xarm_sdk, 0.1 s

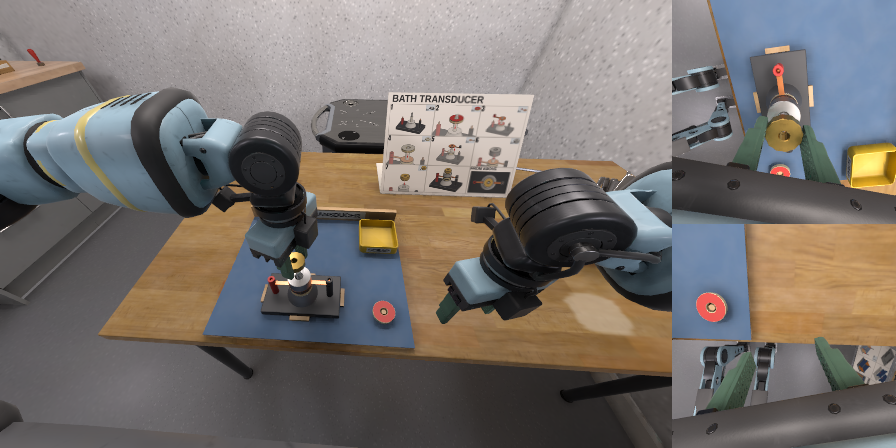R 381 -195 121, 0 0 -100, 26 -97 0, 67. L 441 91 144, 0 0 -100, 94 -35 0, 37. Base. Camera 220 4 477, 69 4 -72, 6 -100 0
right.set_servo_cartesian([380.9, -195.2, 121.1, -179.8, 0.1, 15.0])
right.set_gripper_position(521)
left.set_servo_cartesian([440.8, 90.5, 143.5, -180.0, 0.1, 69.6])
left.set_gripper_position(285)
base.move(0.0, 0.0, 0.0)

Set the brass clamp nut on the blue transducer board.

right.set_servo_cartesian([380.8, -194.9, 121.1, -179.9, 0.1, 15.0])
left.set_servo_cartesian([437.8, 107.4, 142.5, -180.0, 0.1, 64.6])
left.set_gripper_position(239)
base.move(-0.2, -0.1, 0.0)
